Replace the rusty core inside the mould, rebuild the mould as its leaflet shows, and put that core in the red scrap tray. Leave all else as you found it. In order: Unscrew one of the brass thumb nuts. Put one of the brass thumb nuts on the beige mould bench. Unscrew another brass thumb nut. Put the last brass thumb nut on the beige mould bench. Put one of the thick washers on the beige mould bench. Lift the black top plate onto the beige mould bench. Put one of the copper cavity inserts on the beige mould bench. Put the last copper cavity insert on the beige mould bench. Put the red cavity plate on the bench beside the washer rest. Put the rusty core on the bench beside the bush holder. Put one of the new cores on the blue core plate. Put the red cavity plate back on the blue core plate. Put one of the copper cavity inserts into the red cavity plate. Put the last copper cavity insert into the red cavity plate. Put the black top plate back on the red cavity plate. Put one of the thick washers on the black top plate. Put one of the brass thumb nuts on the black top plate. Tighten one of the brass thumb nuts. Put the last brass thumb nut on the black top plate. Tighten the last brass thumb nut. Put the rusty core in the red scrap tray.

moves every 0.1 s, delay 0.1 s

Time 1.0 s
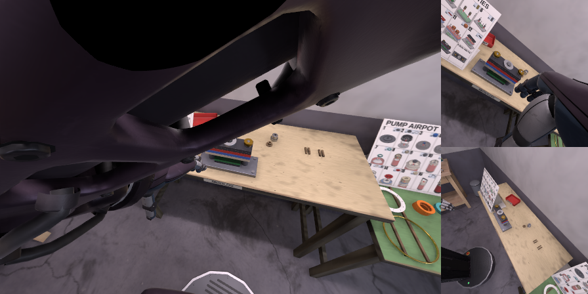C546 R479563290500600500543500590081t513490603i518589604m503589605r489590602l476588586e530492263

hold
B502504503
B508514510
B516527520
B523539528
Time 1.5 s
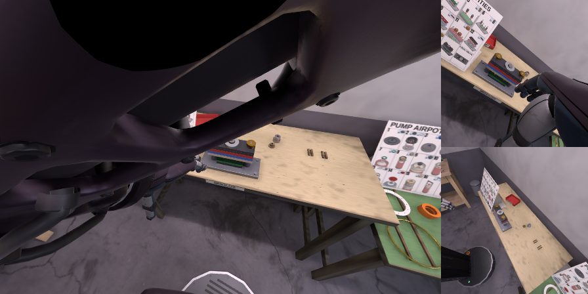C546 R479563290499600501543500590081t513490603i518589604m503589605r489590602l476588586e530492264

B527547535
B530552538
B529551538
B527547535
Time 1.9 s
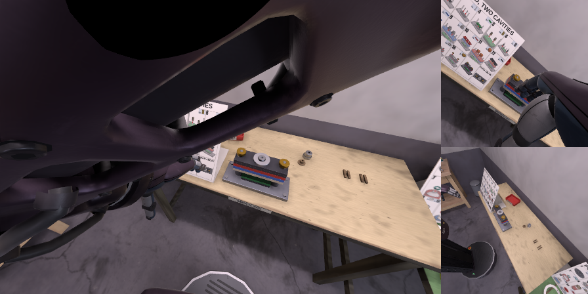C546 R479563290500600500543500590081t513490603i518589604m503589605r489590602l476588586e532492260

B522538528
B516527520
B507513510
hold
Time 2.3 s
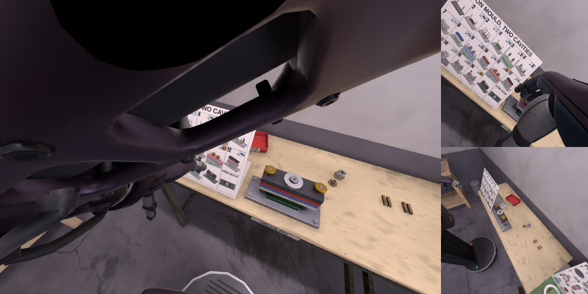C546 R480564289500600500543500590081t513490603i518589604m503589605r489590602l476588586e532492261

hold
hold
hold
hold
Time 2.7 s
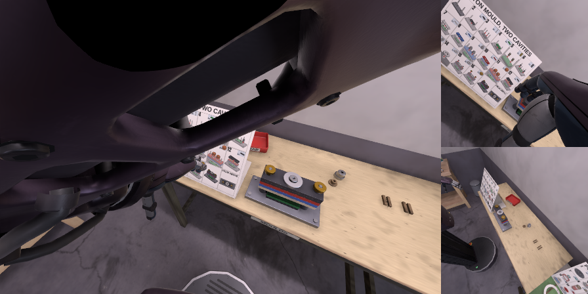C546 R479563290500600500543500590081t513490603i518589604m503589605r489590602l476588586e530492264

hold
hold
hold
Rm500497500
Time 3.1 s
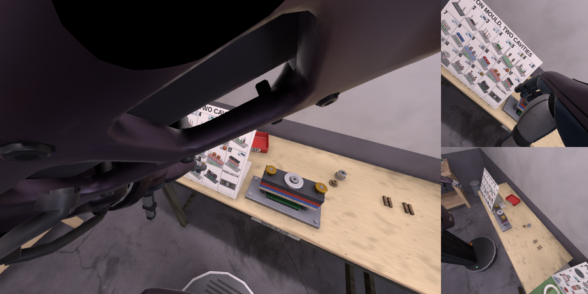C546 R479563290500600500543500590081t513490603i518589604m503589605r489590602l476588586e530492263

Ri498500500m500480498r500487501l500496502
Ri496500500m501457483r500463494l502476506
Ri496500500m502454463r502448471l505452493
Rm501473464r502461456l506452469
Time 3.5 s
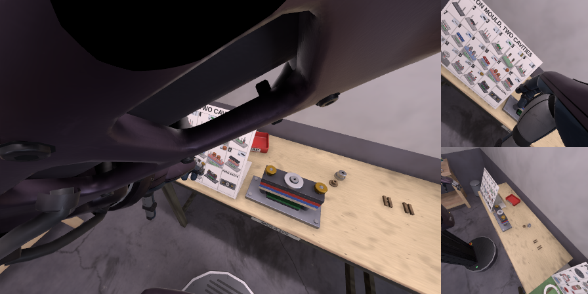C546 R479563290500600500543500590070t513490603i515589604m504554595r489561600l477571591e530492263

Rm501491479r502485465l504473461
Rr501498485l501495473
Rm500499496l500500491
R501500501t500501500i499500500r500500498
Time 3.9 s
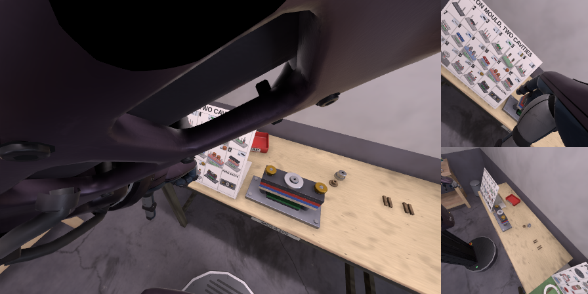C546 R479563290500600500543500590060t513489603i513588604m505537566r492534559l482533552e530492263

R516504505r500500496l500500498e511494492
R536508510t500502500i500499500r500500497e522487481
R550511515l500501499e533488482
R554512516t500502501i500499501
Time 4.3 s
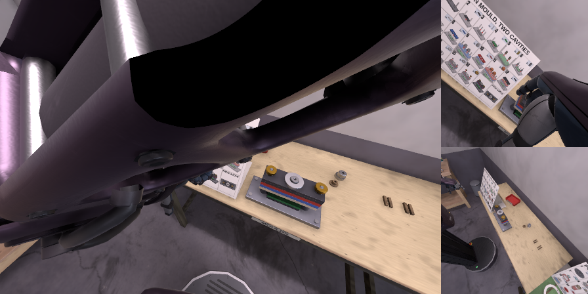C546 R488565292500600500543500590058t513491603i513587605m505537563r492534556l482532550e534490260

R553513517
R553514517t500502501i500498501
R553514516
R553514514t500503500i500499500e544511496
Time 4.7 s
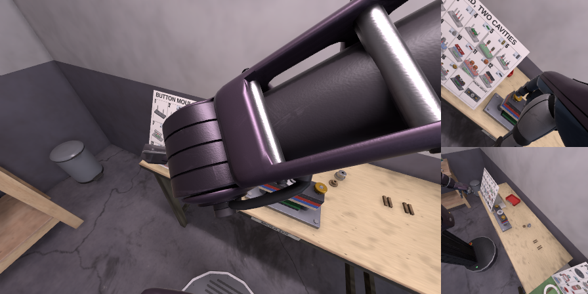C546 R508570298499600500543500590055t513493604i513585605m505537563r492534556l482533550e551490259

R552514515t500508502i500493502m500500499r500500499l500500499
R552514517t500501500i500499500
R553513519t500508501i500492501
R553512520t500498499i500502499
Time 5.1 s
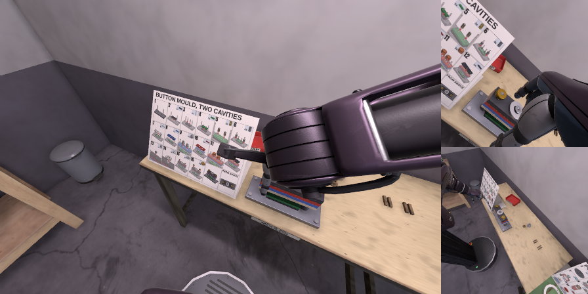C546 R528576304499600500543500590048t513498605i513581606m505537562r492534555l482533550e568496258

R553511519t500509501i500491501e540520487
R553512518501501499500t500497499i500502499r500500501l500500501
R546516512t500504500i500496500r499500500
R540520507t501521499i501479499m500500498r500500498l500500498e534530490
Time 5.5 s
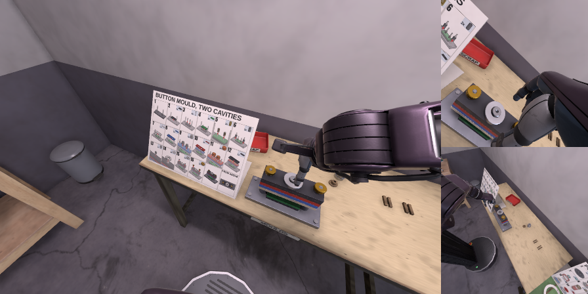C546 R549581311499600500543500590043t513501606i513576606m505537562r492534555l482533550e584504253

R535523503t500500499i500499499m500500501r500501500l501500500e534534490
R535523501t500498499i500502499m500500501r500500501e534539488
R534523501t499492499i499509499l500500501e530537486
R534523501e528538484
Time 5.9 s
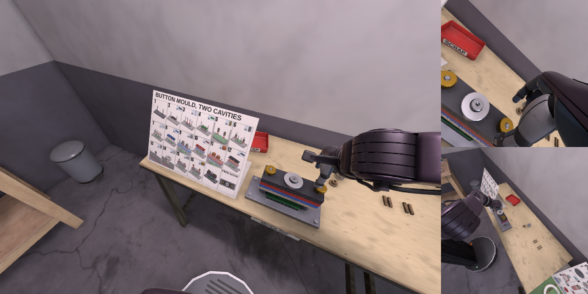C546 R563589312500600500543500590035t513506605i513571606m505537562r492534555l482533550e597516249

R524517501
hold
R500501500500500500500
hold
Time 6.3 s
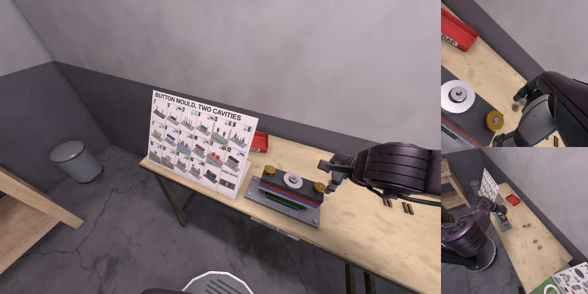C546 R571595313500600501543500590038t512505605i512573605m505537562r492534556l482533550e604526245

hold
hold
hold
R498498500
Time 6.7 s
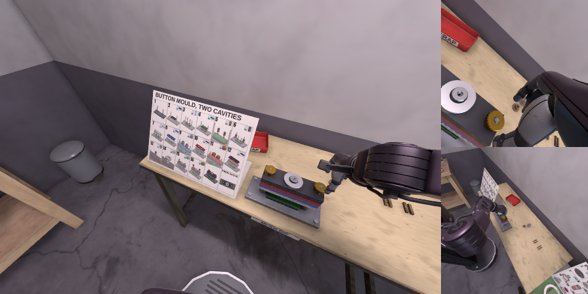C546 R571595313499600500543500590038t512505605i512573605m505537562r492534556l482533550e604526244

hold
hold
hold
R500513501t500501500i500499500
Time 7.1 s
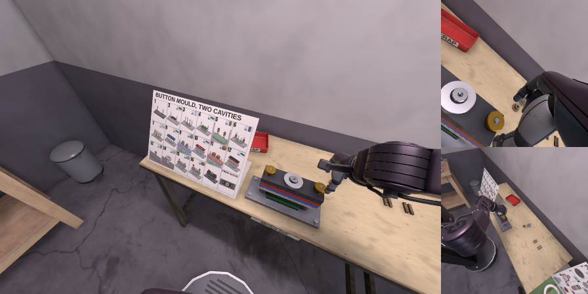C546 R571594313499600500544500590038t512505605i512573605m505537562r492534556l482533550e604526244

R501526502t501513499i501487499m500500499r500500499l500500499
R500528502t500504500i500496500m501500500r500500499l501500500
R499519501t501513499i501488499m500500499l501500499
R499512500t500498500i500503500m500500501r500500501l500500501
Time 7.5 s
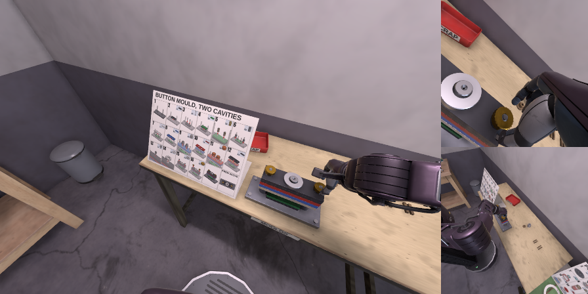C546 R571603313499600500543500590027t513512604i513566605m505537562r492534555l482533550e605531247

R499510499500500499500e503512502
hold
hold
hold
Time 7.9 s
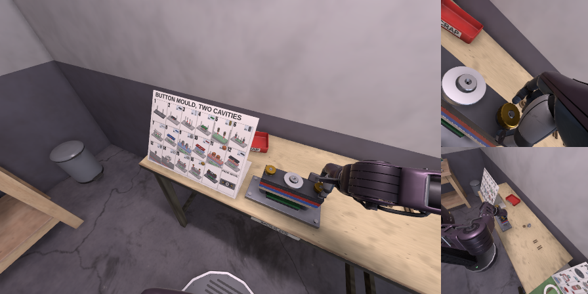C546 R572606313500600500544500590029t513511604i513568605m505537563r492534556l482533550e606534248

Rt500499500
R499500500
Rt500505500i500495500
hold
Rt500505500i500495500
Rt500504500i500496500
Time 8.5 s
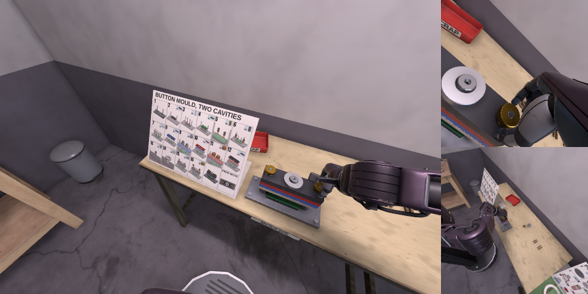C546 R572606313500600500543500590024t513514604i513564605m505537563r492534556l482533550e606534248

Rt500504500i500496500
Rt500504500i500496500
Rt500504500i500496500
Rt500501500i500499500
Rt500506499i500494499m500500498r500500498l501500499
Rt501510498i501490498m500500497l501500498
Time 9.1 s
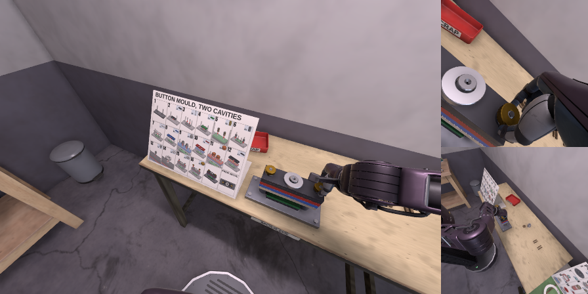C546 R572606313500600500543500590018t513518605i513560605m505537563r492534556l482533550e606534248

Rt500511497i501489497r500500497
Rt501513497i502487497m500500497l501500498
Rr500500498l501500498
Rt501509498i501492498m500500497r500500498l500500498
Rt500505499i500495499r500500498l500500498
Rm500500498r500500498
Rr500501499l500501499
